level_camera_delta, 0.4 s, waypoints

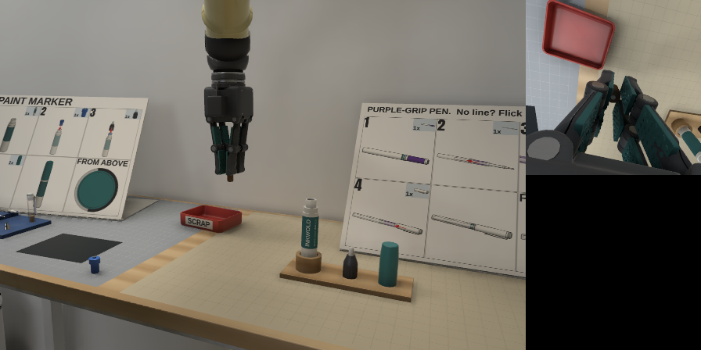R -61 126 798, 3 100 -2, 88 -3 -47, 12. Camera 269, 0 18 98, 100 -2 0

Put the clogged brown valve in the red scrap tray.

R458539557501500500488
